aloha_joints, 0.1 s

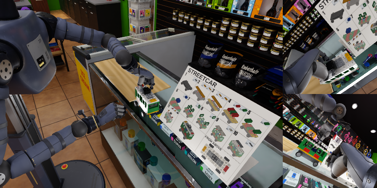R joints -5 32 -45 113 -96 -27 113, 454 -49 74, 79 37 -50, 45 21 87, 0, tips 21 44 80, 17 46 124, 6 43 74, -10 40 66, -22 39 60. L joints 65 22 -76 101 30 -101 92, 558 67 122, 1 0 -100, -92 -40 -1, 14, tips 15 -28 124, 15 -68 125, 6 -45 63, -10 -43 56, -22 -42 51. Torso joints 864. Base. Camera 511 -748 674, 2 82 -58, 100 -3 0
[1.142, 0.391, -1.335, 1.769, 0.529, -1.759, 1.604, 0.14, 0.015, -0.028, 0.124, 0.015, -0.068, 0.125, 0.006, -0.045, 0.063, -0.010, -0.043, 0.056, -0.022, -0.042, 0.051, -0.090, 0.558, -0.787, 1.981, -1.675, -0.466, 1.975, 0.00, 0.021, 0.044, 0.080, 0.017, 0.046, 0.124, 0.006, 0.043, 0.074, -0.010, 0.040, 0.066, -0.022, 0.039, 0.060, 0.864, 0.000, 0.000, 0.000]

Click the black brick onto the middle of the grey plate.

[1.132, 0.391, -1.343, 1.752, 0.527, -1.743, 1.601, 0.00, 0.019, -0.057, 0.113, 0.020, -0.039, 0.114, 0.006, -0.044, 0.063, -0.010, -0.043, 0.056, -0.021, -0.042, 0.051, -0.087, 0.555, -0.784, 1.979, -1.667, -0.461, 1.969, 0.00, 0.021, 0.045, 0.080, 0.017, 0.047, 0.125, 0.006, 0.043, 0.074, -0.010, 0.040, 0.066, -0.022, 0.039, 0.060, 0.863, 0.000, 0.000, 0.000]
